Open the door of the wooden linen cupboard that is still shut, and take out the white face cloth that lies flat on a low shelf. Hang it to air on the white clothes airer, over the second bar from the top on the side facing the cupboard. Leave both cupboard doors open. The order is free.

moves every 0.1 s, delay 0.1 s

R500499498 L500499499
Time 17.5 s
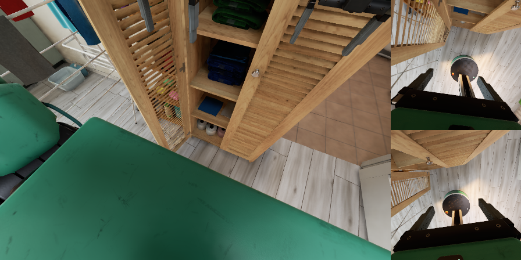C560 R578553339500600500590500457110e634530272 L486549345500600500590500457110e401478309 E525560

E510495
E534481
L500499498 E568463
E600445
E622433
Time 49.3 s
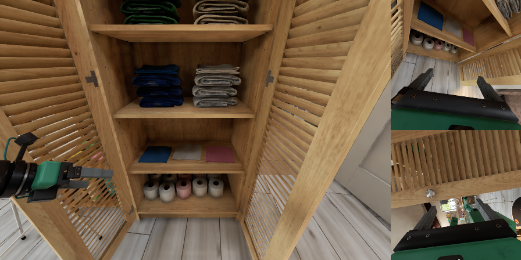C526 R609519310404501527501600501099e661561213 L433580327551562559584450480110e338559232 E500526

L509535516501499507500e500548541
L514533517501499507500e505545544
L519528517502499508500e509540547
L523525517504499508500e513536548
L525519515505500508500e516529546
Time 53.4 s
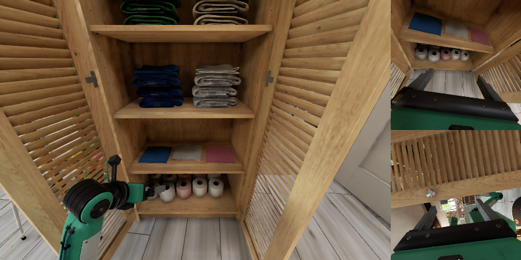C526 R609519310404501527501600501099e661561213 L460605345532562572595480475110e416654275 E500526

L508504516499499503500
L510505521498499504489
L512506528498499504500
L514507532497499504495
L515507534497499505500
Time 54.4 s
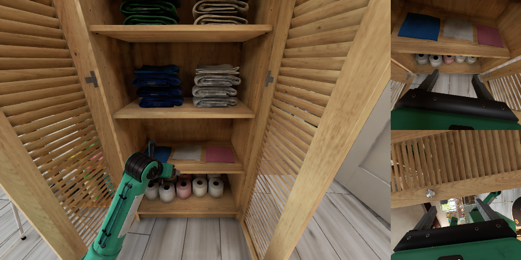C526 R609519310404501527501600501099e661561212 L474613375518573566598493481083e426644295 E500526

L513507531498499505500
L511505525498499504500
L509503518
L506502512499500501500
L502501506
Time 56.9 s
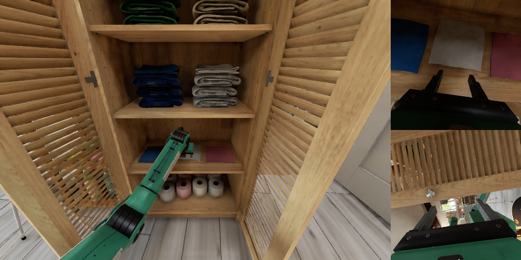C526 R609519310404501527501600501099e661561212 L487631427504586551600500492063e448613320 E500526

L500510516
L500507512500500499495
L500503506
L500500502500500500500
hold
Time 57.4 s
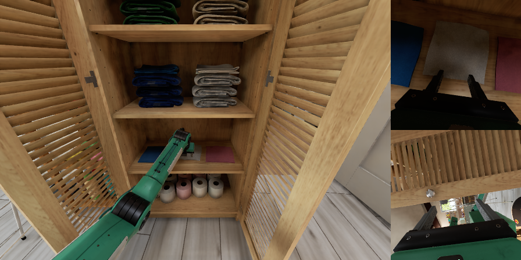C526 R609519310404501527501600501099e661561212 L487635434504586550600500493061e451608322 E500526

hold
hold
L499499499
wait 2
L499500500
L500502501
L500503501499500500500
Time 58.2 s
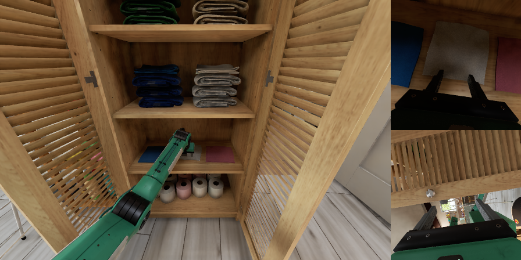C526 R609519310404501527501600501099e661561212 L487635434504586550600500493061e451607322 E500526

L500503501
L499503501
L499504502
L499504502
L500503502
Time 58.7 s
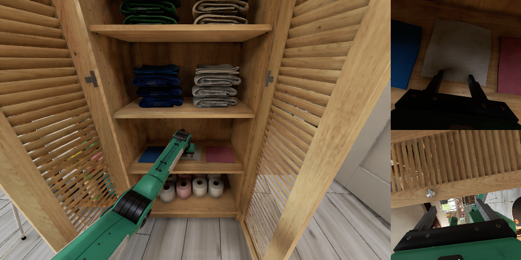C526 R609519310404501527501600501099e661561212 L487638435503587549600500493061e452606323 E500526

L500503501
L500503502
L500503502
L500502501
L499504500
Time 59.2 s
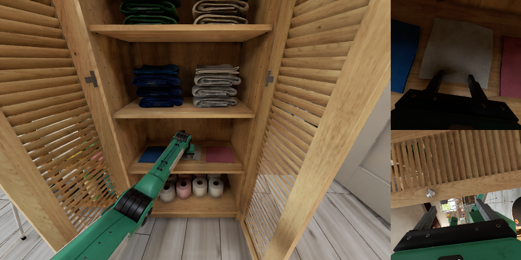C526 R609519310404501527501600501099e661561212 L487640437503587549600500493061e453605323 E500526

L499505500
L499499499
hold
hold
hold
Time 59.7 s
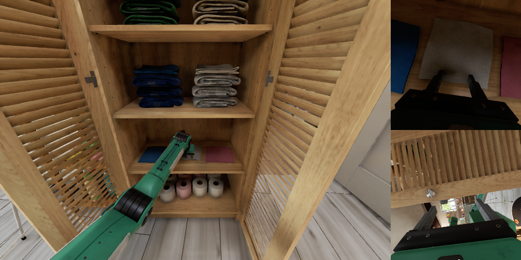C526 R609519310404501527501600501099e661561212 L487640437504587549600500493061e453605323 E500526

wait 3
L500500500
L500501500
L500501500
hold
L499502500
hold
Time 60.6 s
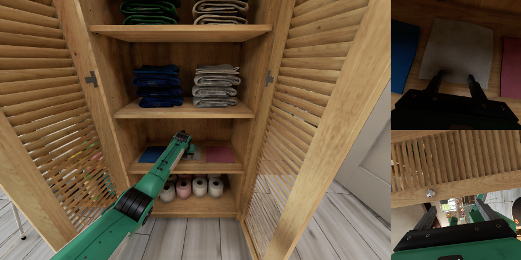C526 R609519310404501527501600501099e661561212 L487640437503587549600500493061e453605323 E500526

hold
L499502500500500500494
hold
L500502500
hold
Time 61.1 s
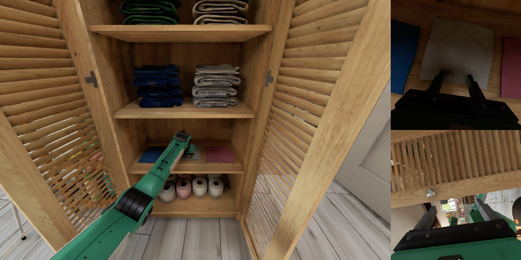C526 R609519310404501527501600501099e661561212 L487640437504587550600500493055e453604323 E500526

L499502500500500500495
hold
L499503500500500500495
hold
L499502499500500500495
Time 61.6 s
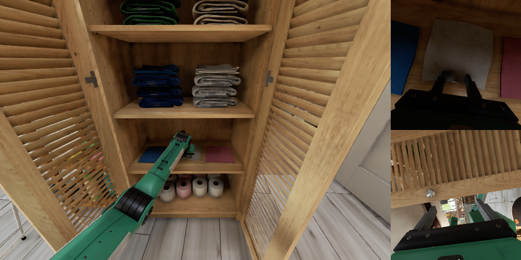C526 R609519310404501527501600501099e661561212 L487640437504587550600500493045e453604323 E500526

L499503499
L499503499500500500495
hold
L499503500499500500494
hold
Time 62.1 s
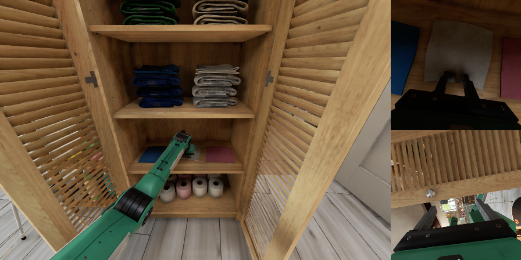C526 R609519310404501527501600501099e661561212 L487640438504587550600500493030e453604323 E500526

L500503499500500500495
hold
L499503499500500500495
L499504499
L499504499499500500495
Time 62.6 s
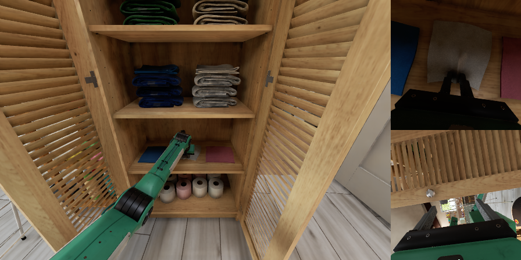C526 R609519310404501527501600501099e661561212 L487640438504586550600500492020e453604323 E500526

hold
L499503499499499499495
hold
L499504499500500500496
hold
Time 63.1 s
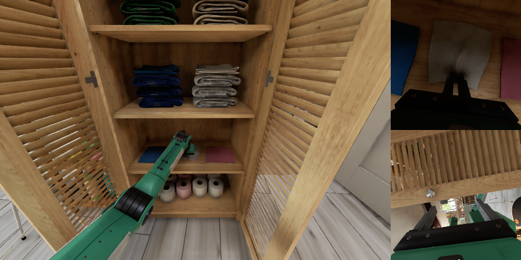C526 R609519310404501527501600501099e661561212 L487640438504586550600500493006e453604323 E500526

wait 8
L500503499
hold
hold
hold
hold
hold
L499504499
hold
hold
L500503499
hold
L500504499
hold
hold
L499503499
hold
hold
L500504499
hold
hold
hold
L499503499
hold
hold
hold
L500504499
hold
hold
hold
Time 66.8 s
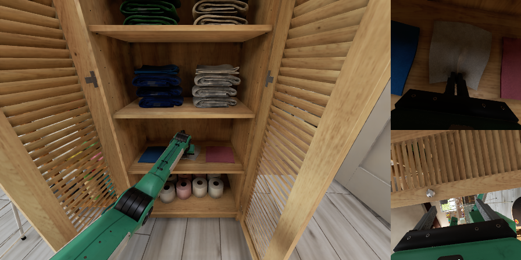C526 R609519310404501527501600501099e661561212 L487640438504586550600500493006e453604323 E500526

L499503499
hold
hold
hold
L500504499
hold
hold
hold
L499503499
hold
hold
hold
L500504499
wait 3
L499503499
hold
hold
L500500498
L500497496
L499492494
L499486493
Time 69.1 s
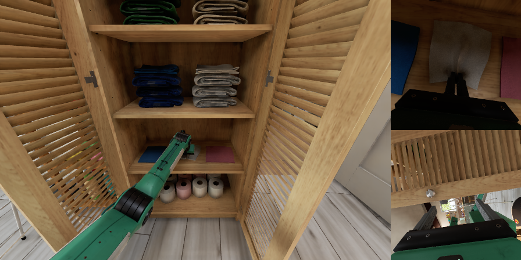C526 R609519310404501527501600501099e661561212 L487640437504587550600500493006e452606323 E500526

L499482491
L499480488
L499481486501500500500
L499481485502500500500
L499482484503500500500
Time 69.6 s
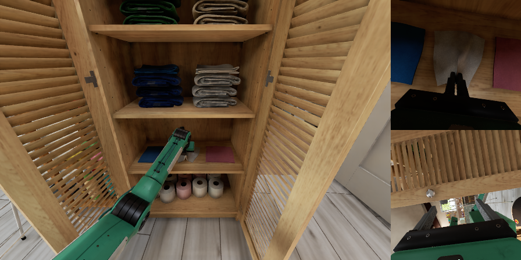C526 R609519310404501527501600501099e661561212 L487631431504586551600500493006e449611321 E500526

L499483484504501499500
L498485483504501499500
L497486483504501500500
L498488485505501500500
L499490487504500499500
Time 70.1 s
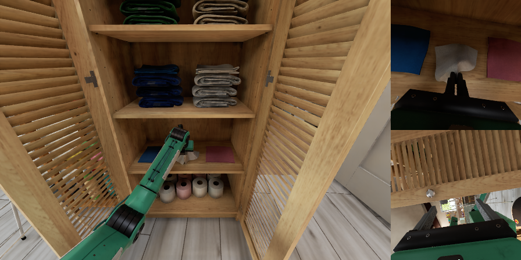C526 R609519310404501527501600501099e661561212 L486623422505582557600500491006e444619317 E500526

L499494489503500499500
L499495492
L499498496501500500500
L499498499
hold
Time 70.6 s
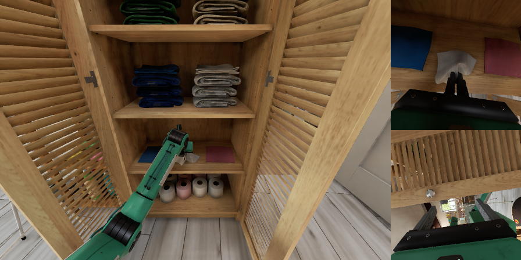C526 R609519310404501527501600501099e661561212 L486620418506580560600499491006e443622315 E500526

hold
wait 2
L499495495501500500500
L499492491502500500500
L498488486503500500500
L497485482503501500500
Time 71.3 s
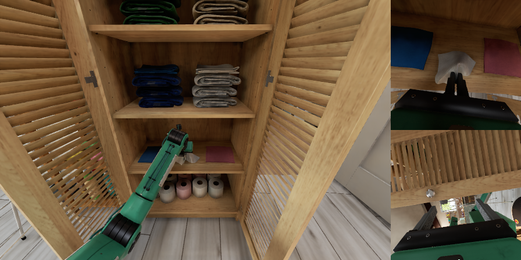C526 R609519310404501527501600501099e661561212 L486619417506579561600500491006e442623314 E500526

L496481477504501500500
L496478474505500500500
L495479471505500500500
L494482469505500499500
L493487467505500499500
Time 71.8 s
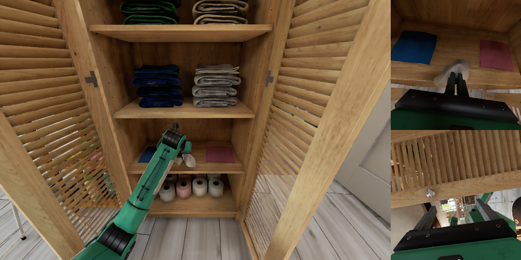C526 R609519310404501527501600501099e661561212 L484608403506573568600500490006e438630309 E500526

L492492466505500500500
L491496466506499500500
L490498465506499500500e484517482
L489499465505499500500
L488499466505499500500
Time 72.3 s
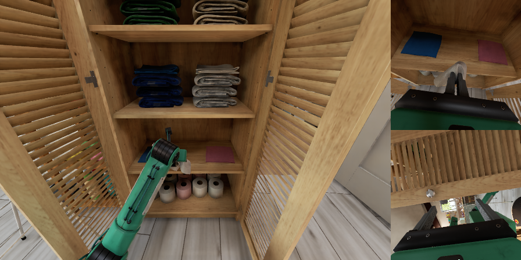C526 R609519310404501527501600501099e661561212 L479605385506565576600501491006e430640300 E500526

L487499466505498499500
L486499466506498499500
L485499467505498500500
L484500467505498500500
L484500467505497500500
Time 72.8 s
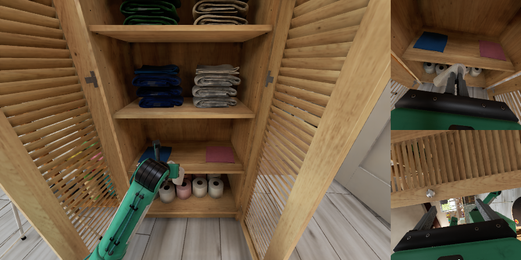C526 R609519310404501527501600501099e661561212 L472605368504558582600501494006e423648289 E500526

L484500468505497500500
L486500472504498500500
L487500477503498500500
L490500483503498500500
L493500488
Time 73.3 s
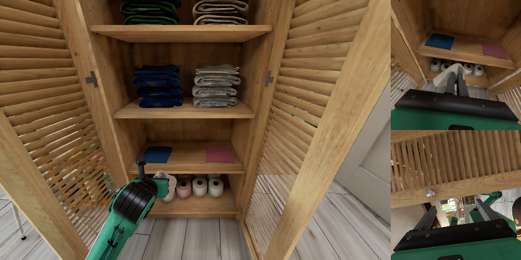C526 R609519310404501527501600501099e661561212 L465605353501551586600501498006e417653279 E500526

L496500493
hold
hold
hold
hold
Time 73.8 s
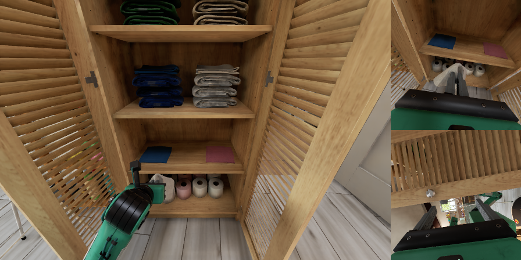C526 R609519310404501527501600501099e661561212 L464605351501550586600501499006e416653277 E500526

hold
hold
hold
hold
hold
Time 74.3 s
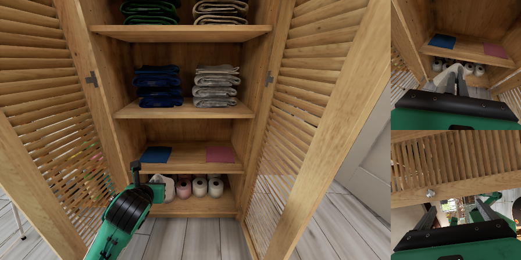C526 R609519310404501527501600501099e661561212 L464605351501550586600501499006e416653278 E500526

hold
hold
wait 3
R499498499 L500498500
R499496499 L500496500e498496501
R499493499 L499493499e498493500
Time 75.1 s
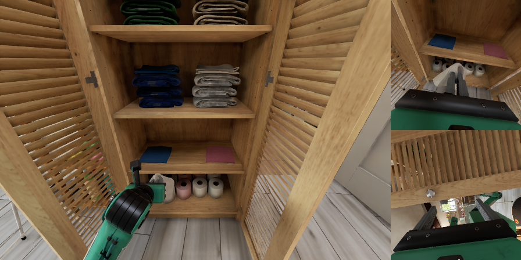C526 R609519310404501527501600501099e661561212 L464605351501550586600501499006e416653278 E500526

R499490499e500491500 L499490499e498491499
R499487499e500488501 L499487499e500488500
R499483499e500484501 L500484500e500484500
R499479499e500480500 L499480499e500481499
R499477499e500478501 L499477499e500478500
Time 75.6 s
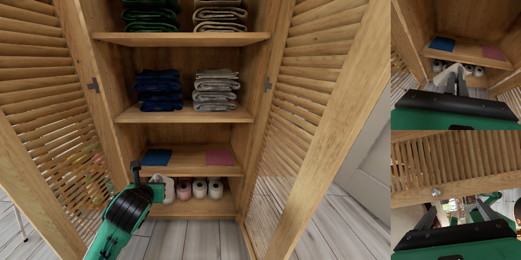C526 R609519310404501527501600501099e661561213 L464605351501550586600501499006e415653278 E500526

R499474499e500478502 L499475499e501477502
R499472499e501479504 L500473500e502476505
R499473499e500478503 L500474500e502477504
R499475499e500478501 L499475499e501478502
R499478499e500478500 L499477499e500479500
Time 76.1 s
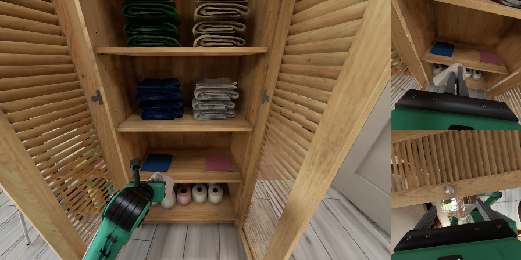C526 R609517310404501527501600501099e661561213 L464604351501550586600501499006e416652279 E500526

R499478499e500478500 L499478499e499479499
R499478499e500478500 L500479500e499479499
R499477499e500478501 L499478500e500478500
R499477499e500479501 L499477499e500478501
R499478499e500479501 L499478499e500479500
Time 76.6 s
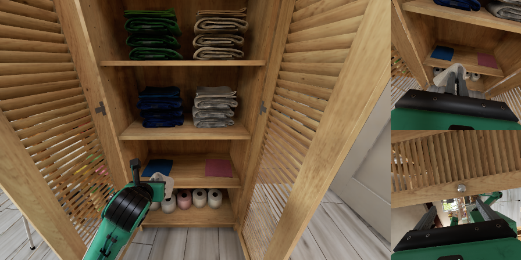C526 R609518310404501527501600501099e661561213 L464604351501550586600501499006e416652279 E500526

R499477499e500479501 L500477499e501479500
R499478499e500478500 L499478499e500479499
R499477499e500478501 L499477499e500478500
R499477499e500478500 L499478500e500478500
R499476499e500478501 L500476500e500478501
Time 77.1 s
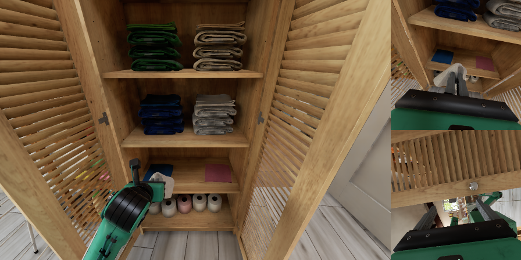C526 R609518310404501527501600501099e661561213 L464604351501550586600501499006e416652279 E500526

R499477499e500478500 L499477499e500478500
R498476499e500478501 L499477499e500478500
R498477499e500478500 L499478499e500479500
R499478499e500479500 L499478499e500479500
R499479498e500479500 L499479499e500479499
